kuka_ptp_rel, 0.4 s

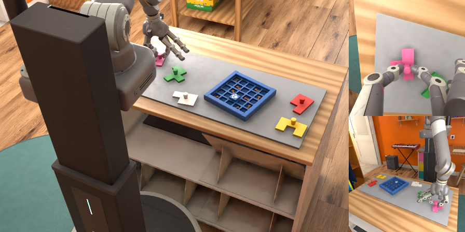R joints -16 80 9 65 -34 45 107, 666 187 46, 1 -7 -100, 13 -99 7, 13, tips 0 -19 176, 30 119 161, 0 18 178, -30 119 161. Torso joints 918. Camera -698 -673 1170, 63 37 -69, 46 -89 -6

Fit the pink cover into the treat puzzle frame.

PTP_REL {A1 -0.12, A2 -1.59, A3 -0.04, A4 1.41, A5 0.18, A6 0.21, A7 0.05}
GRIP(0.0)
SET_thumb({thumb_x 0.0, thumb_y 1.2, thumb_z 0.2})
SET_index({index_x 0.0, index_y -10.4, index_z 6.7})
SET_ring({ring_x 0.0, ring_y -10.4, ring_z 6.7})
